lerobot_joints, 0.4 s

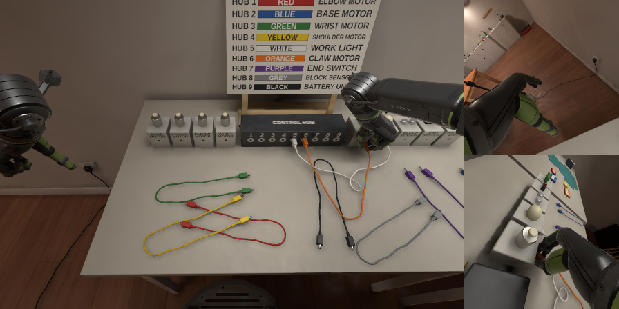R joints 92 42 -116 72 -108 92 -49, 533 -411 40, -3 0 -100, -14 -99 0, 5, tips 13 36 124, 24 56 126, 5 55 125, -10 42 56, -22 42 51. L joints 126 70 -133 121 -111 102 -44, 382 426 148, 3 0 -100, -1 -100 0, 96, tips 15 12 123, 23 -106 124, 6 -106 125, -10 -40 66, -21 -39 60. Torso joints 390. Base. Head 0 52. Camera 97 0 552, 62 0 -79, 0 -100 0
{"right_j1.pos": 92.1, "right_j2.pos": 41.5, "right_j3.pos": -116.3, "right_j4.pos": 71.9, "right_j5.pos": -108.3, "right_j6.pos": 91.9, "right_j7.pos": -48.9, "right_grip.pos": 5, "right_thumb_x.pos": 12.9, "right_thumb_y.pos": 35.7, "right_thumb_z.pos": 124.1, "right_index_x.pos": 24.2, "right_index_y.pos": 55.9, "right_index_z.pos": 125.7, "right_middle_x.pos": 5.3, "right_middle_y.pos": 55.2, "right_middle_z.pos": 125.2, "right_ring_x.pos": -9.8, "right_ring_y.pos": 42.5, "right_ring_z.pos": 55.7, "right_little_x.pos": -22.1, "right_little_y.pos": 42.2, "right_little_z.pos": 50.7, "left_j1.pos": 126.3, "left_j2.pos": 70.3, "left_j3.pos": -133.3, "left_j4.pos": 121.3, "left_j5.pos": -111.3, "left_j6.pos": 102.4, "left_j7.pos": -43.8, "left_grip.pos": 100, "left_thumb_x.pos": 15.1, "left_thumb_y.pos": 12.3, "left_thumb_z.pos": 123.0, "left_index_x.pos": 23.3, "left_index_y.pos": -105.6, "left_index_z.pos": 124.3, "left_middle_x.pos": 6.0, "left_middle_y.pos": -106.1, "left_middle_z.pos": 125.3, "left_ring_x.pos": -9.8, "left_ring_y.pos": -39.8, "left_ring_z.pos": 66.1, "left_little_x.pos": -21.5, "left_little_y.pos": -39.0, "left_little_z.pos": 59.9, "t1.pos": 389.6, "forward.pos": 0.0, "left.pos": 0.0, "turn_left.pos": 0.0, "pan.pos": 0.0, "tilt.pos": 51.9}

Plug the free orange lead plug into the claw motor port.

{"right_j1.pos": 91.2, "right_j2.pos": 38.5, "right_j3.pos": -115.5, "right_j4.pos": 66.5, "right_j5.pos": -106.4, "right_j6.pos": 93.5, "right_j7.pos": -49.0, "right_grip.pos": 0, "right_thumb_x.pos": 18.3, "right_thumb_y.pos": 64.2, "right_thumb_z.pos": 111.3, "right_index_x.pos": 20.5, "right_index_y.pos": 41.0, "right_index_z.pos": 119.8, "right_middle_x.pos": 5.0, "right_middle_y.pos": 42.3, "right_middle_z.pos": 118.5, "right_ring_x.pos": -9.9, "right_ring_y.pos": 41.9, "right_ring_z.pos": 56.0, "right_little_x.pos": -21.8, "right_little_y.pos": 42.2, "right_little_z.pos": 50.6, "left_j1.pos": 126.1, "left_j2.pos": 70.1, "left_j3.pos": -133.3, "left_j4.pos": 121.1, "left_j5.pos": -111.3, "left_j6.pos": 102.3, "left_j7.pos": -43.8, "left_grip.pos": 100, "left_thumb_x.pos": 15.0, "left_thumb_y.pos": 11.9, "left_thumb_z.pos": 123.1, "left_index_x.pos": 23.1, "left_index_y.pos": -105.6, "left_index_z.pos": 124.3, "left_middle_x.pos": 6.0, "left_middle_y.pos": -106.2, "left_middle_z.pos": 125.3, "left_ring_x.pos": -9.8, "left_ring_y.pos": -39.9, "left_ring_z.pos": 65.9, "left_little_x.pos": -21.3, "left_little_y.pos": -39.0, "left_little_z.pos": 59.8, "t1.pos": 389.6, "forward.pos": 0.1, "left.pos": 0.0, "turn_left.pos": 0.0, "pan.pos": 0.0, "tilt.pos": 51.9}
